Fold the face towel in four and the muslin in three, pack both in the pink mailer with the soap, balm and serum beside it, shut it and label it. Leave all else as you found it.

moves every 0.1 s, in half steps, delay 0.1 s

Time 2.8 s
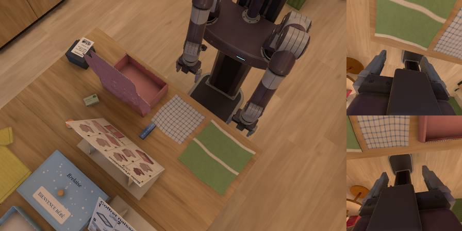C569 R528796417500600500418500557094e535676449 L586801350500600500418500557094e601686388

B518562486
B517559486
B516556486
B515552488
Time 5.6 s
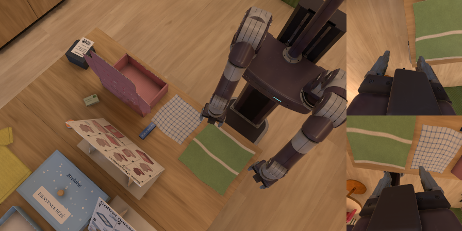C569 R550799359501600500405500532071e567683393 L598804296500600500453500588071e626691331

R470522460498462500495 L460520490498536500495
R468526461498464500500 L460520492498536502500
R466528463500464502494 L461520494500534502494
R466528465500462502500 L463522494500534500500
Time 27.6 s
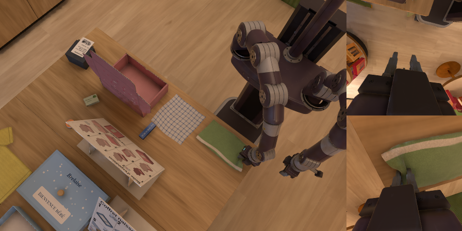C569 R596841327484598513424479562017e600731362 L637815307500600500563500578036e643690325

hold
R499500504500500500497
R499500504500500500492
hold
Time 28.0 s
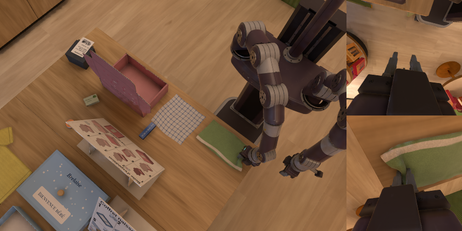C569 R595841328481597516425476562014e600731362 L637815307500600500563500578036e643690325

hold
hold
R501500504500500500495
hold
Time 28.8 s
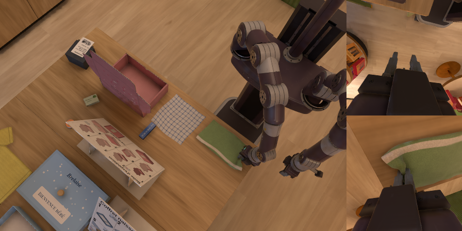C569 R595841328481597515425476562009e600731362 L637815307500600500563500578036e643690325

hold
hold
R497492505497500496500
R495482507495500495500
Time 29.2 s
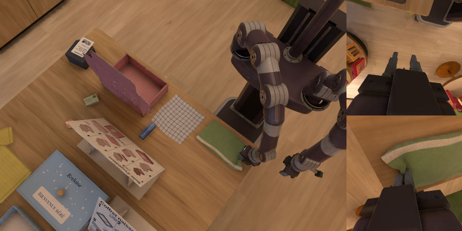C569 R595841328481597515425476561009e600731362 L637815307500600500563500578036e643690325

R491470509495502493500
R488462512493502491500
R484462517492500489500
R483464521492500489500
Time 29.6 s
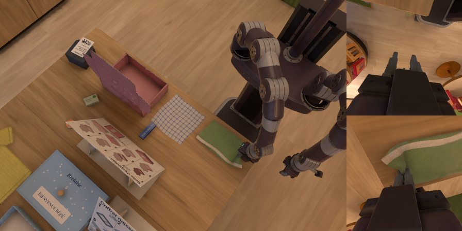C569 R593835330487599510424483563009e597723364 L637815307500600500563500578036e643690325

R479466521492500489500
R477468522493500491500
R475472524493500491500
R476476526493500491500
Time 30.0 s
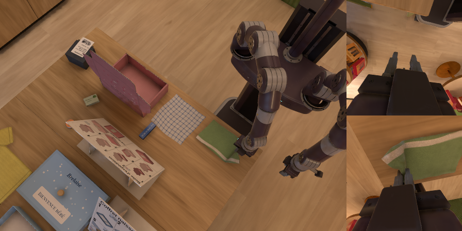C569 R588828334494600504423492563009e592712368 L637815307500600500563500578036e643690325

R477482522495500493500
R482486517497500494500
R491492509
hold
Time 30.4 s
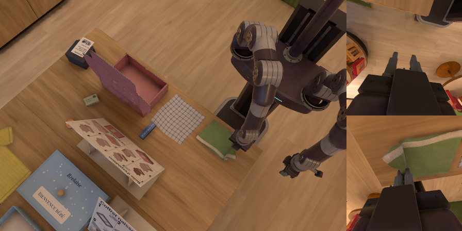C569 R584825338499600501423499564009e587706371 L637815307500600500563500578036e643690325

R500498502
hold
R499498504498500498500
R491496509497500496500
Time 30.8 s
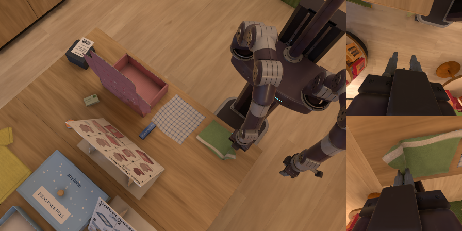C569 R584825338499600501423498564009e586706371 L637815307500600500563500578036e643690325

R484490515495500495500
R477488522493500493500
R470488529493500493500
R463492536493500491500
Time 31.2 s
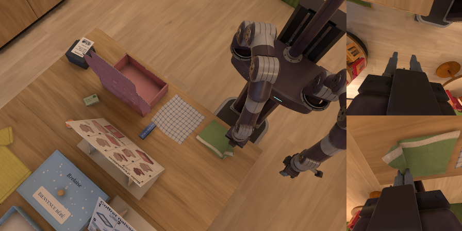C569 R580823341503600497423504563009e583704373 L637815307500600500563500578036e643690325

R460498541492500489500e452488518 Le500500502
R459500539490500487500
R459504537490500487500
R459512539490500487500
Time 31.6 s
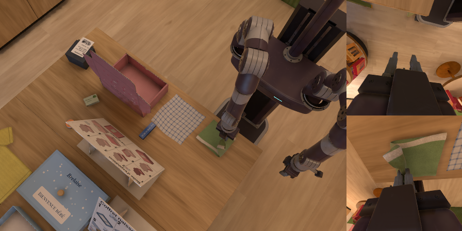C569 R572823348511599491424515563009e573701378 L637815307500600500563500578036e643690325

R463520538490500487500
R467526533488500488500
R472532529488500488500
R475534524488500488500
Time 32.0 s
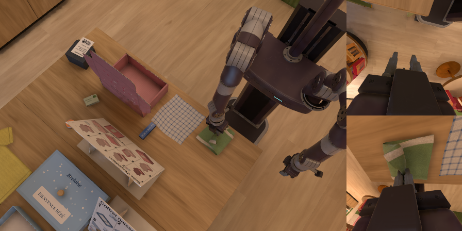C569 R564828356521596483426527562008e564706387 L637815307500600500563500578036e643690325

R478532518490500489500
R484526515493500491500
R489520510493500495500
R495510507
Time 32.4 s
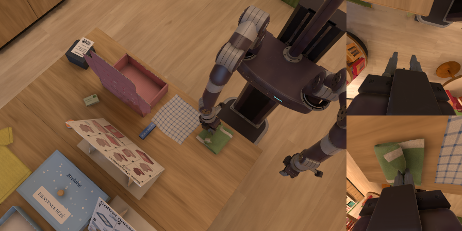C569 R560835359528593477428536560008e558715392 L637815307500600500563500578036e643690325

hold
hold
hold
R500500502500500498500
hold
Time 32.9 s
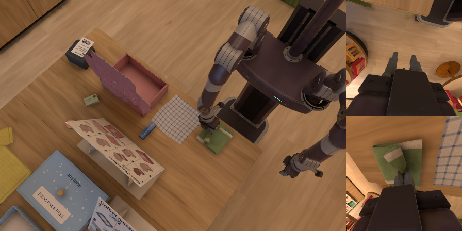C569 R559835359528593476428537559008e557717393 L637815307500600500563500578036e643690325

R500498502500500502504
R500498502503500504500
R500500502507500507508
R501502504510498511500
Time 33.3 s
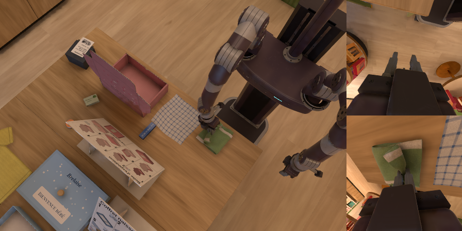C569 R559836359527593477428536560009e557717393 L637815307500600500563500578036e643690325

R501500504513498516514
R499500504513500518504
R495500507515502518490
R492500511515500518505
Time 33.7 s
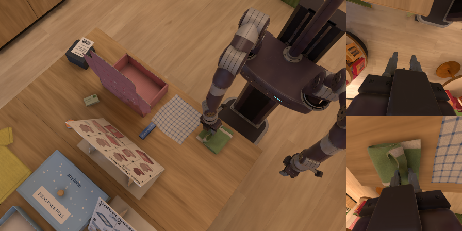C569 R559836360518597485425523562020e560714388 L637815307500600500563500578036e643690325

R488500514515500518519
R484500515515500518500
R484500515512500514504
R484500515507500509500
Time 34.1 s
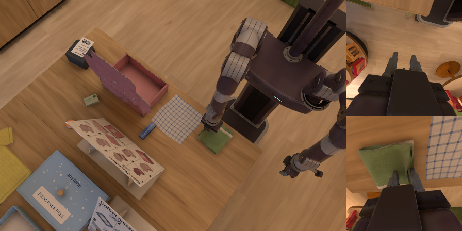C569 R556836362505600496423506564033e560711378 L637815307500600500563500578036e643690325

R483500519505500505500
R479500523
R480502525500500502504
R475502524
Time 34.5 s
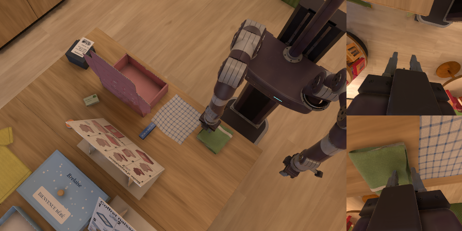C569 R552836365500600500423500564037e556710374 L637815307500600500563500578036e643690325

R475500524
R478500526
R481500521500500500503
R487500518
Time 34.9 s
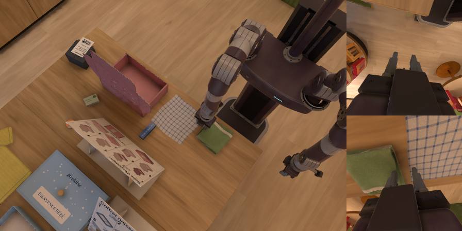C569 R547836370500600500423500564041e551710377 L637815307500600500563500578036e643690325

R490500514
hold
hold
hold
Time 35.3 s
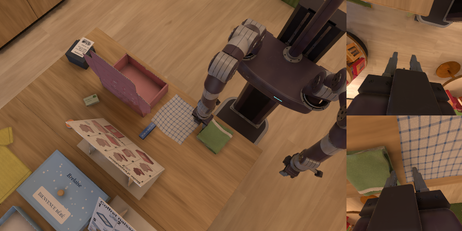C569 R544837372500600500423500564044e549710379 L637815307500600500563500578036e643690325

hold
hold
R502500502
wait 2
R500490500500494500500 L489500506
R499482496498486500500 L478500512
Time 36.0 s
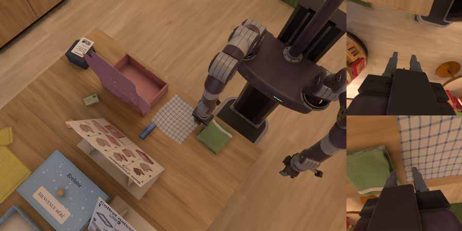C569 R545837372500600500423500563044e549710379 L637815307500600500563500578036e643690325

R497476494500480500500 L464502516
R497470492500474500500 L456502517
R496472490500468500500 L450504518
R498480486500464500503 L448504518500500502503
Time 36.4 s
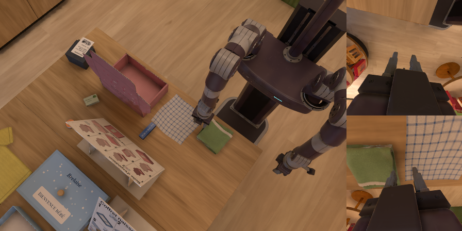C569 R544831370500600499413500550044e550706379 L629816310501600500563499578036e638691327

R500490488502464500500 L448506518
R500494486500464500495 L448508516500500502496
R500494486500464500500 L448508516
R502494486500464500492 L450506516
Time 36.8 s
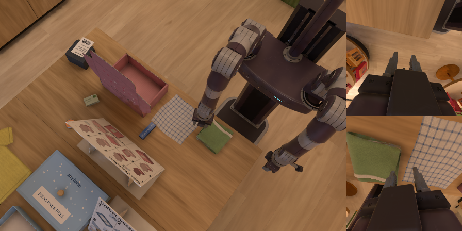C569 R544829367500600500404500528047e551704379 L619817313500600500563500578035e629693329

R504494485500464500500 L452506516500502500500
R504496485500464500500 L452506516
R505496483500464500500 L454508517
R507498483500464500497 L456508515500500502503
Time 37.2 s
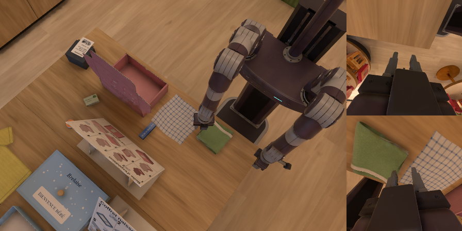C569 R544828363500600500400500500039e553703378 L608819316501600500564499577035e622695332

R507498483498464500500 L457508511
R509496482498464500500 L459508510500500502494
R511496482500464500500 L461508512
R511498482500464500497 L463508512
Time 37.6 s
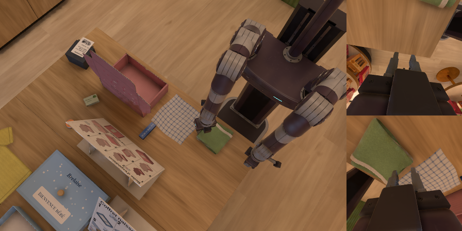C569 R546828359500600500405500470036e555704377 L597821319500600500564499577032e616698335

R511498482500466500507 L463510510
R511496480500464500500 L465512509500502500500
R513496480498464500500 L467512511
R513496480498464500497 L469510509498502502503
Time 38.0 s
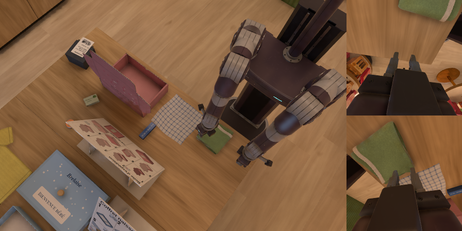C569 R548828354500600500416500446033e558704375 L589824320501600500564499577032e611702337

R513496480500468500500 L475510508
R514498484500472500500 L481510507500500502495
R512498488500476500500 L486508504
R509500491500484500500 L490506504500500500500
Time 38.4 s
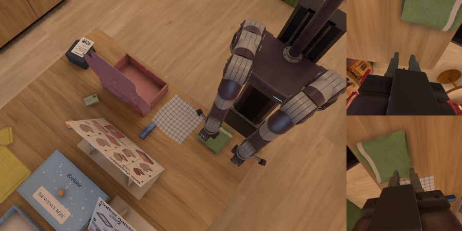C569 R551827350500600500431500428030e561705373 L584827322500600500564500576030e607705338

R505500495500492500500
hold
hold
hold
hold
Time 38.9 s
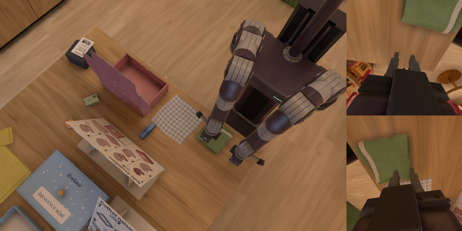C569 R551828349500600500435500424030e562705373 L583827322500600500564500576030e606706338

hold
L502498500
hold
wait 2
B499497500
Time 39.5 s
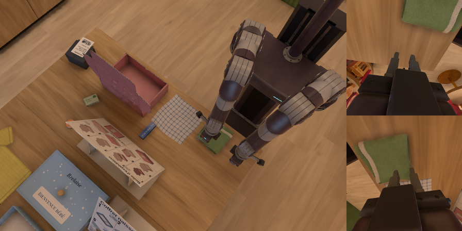C569 R551828349500600500435500424030e562705373 L583827322500600500564500576030e606706338

B496489500
B492478501
B489467502
B485457502
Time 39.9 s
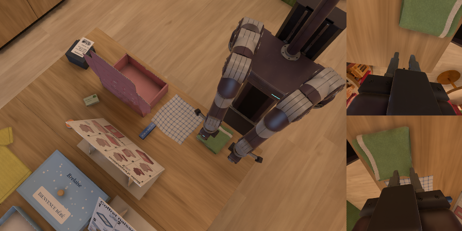C569 R549828354500600501435501424030e559705377 L581828327500600500564500577030e604706342

B482449502
B480443502
B479439502
B478438502
